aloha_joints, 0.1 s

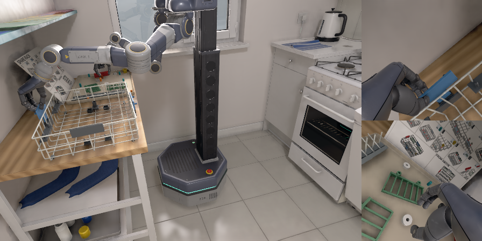R joints 17 20 -11 109 7 -91 -3, 499 -237 902, 0 0 -100, 100 0 0, 43, tips 15 18 124, 23 75 126, 6 76 125, -10 40 66, -21 39 59. L joints 39 78 -71 48 68 -54 1, 719 334 965, 8 -1 -100, -99 8 -8, 1, tips 15 -36 124, 22 -53 126, 5 -52 124, -12 -49 121, -28 -49 110. Torso joints 578. Base. Camera 340 1257 1328, -19 -85 -50, -97 25 -6
[0.686, 1.360, -1.244, 0.840, 1.189, -0.938, 0.021, 0.01, 0.015, -0.036, 0.124, 0.022, -0.053, 0.126, 0.005, -0.052, 0.124, -0.012, -0.049, 0.121, -0.028, -0.049, 0.110, 0.299, 0.349, -0.187, 1.894, 0.125, -1.591, -0.053, 0.44, 0.015, 0.018, 0.124, 0.023, 0.075, 0.126, 0.006, 0.076, 0.125, -0.010, 0.040, 0.066, -0.021, 0.039, 0.059, 0.578, 0.000, 0.000, 0.000]

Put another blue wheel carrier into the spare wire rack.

[0.683, 1.357, -1.245, 0.837, 1.187, -0.934, 0.020, 0.00, 0.015, -0.050, 0.119, 0.020, -0.045, 0.123, 0.004, -0.051, 0.124, -0.012, -0.046, 0.120, -0.028, -0.049, 0.110, 0.299, 0.349, -0.187, 1.894, 0.125, -1.590, -0.053, 0.44, 0.015, 0.018, 0.124, 0.023, 0.076, 0.126, 0.006, 0.076, 0.125, -0.010, 0.040, 0.066, -0.021, 0.039, 0.059, 0.578, 0.000, 0.000, 0.000]
